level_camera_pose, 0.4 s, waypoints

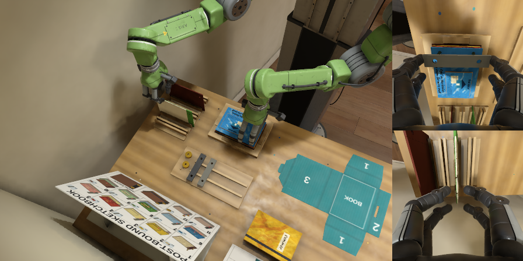R -206 863 592, 0 100 0, -49 0 -87, 20, tips 19 -18 146, 18 18 147, -18 18 146, -18 -18 147. L 114 938 485, 0 100 0, -49 0 -87, 105, tips 19 59 148, 18 -62 147, -18 -67 147, -18 68 147. Base. Camera 1014, -8 89 45, 100 9 0
R448716398500600500451500413020t500500500i500500500m500500500r500500500 L528734371500600500451500413105t500500500i500500500m500500500r500500500 B500500500

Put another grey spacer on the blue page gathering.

Ri500501500r500500499 L529735371500600500451500413090t500494501i500508501r500499500
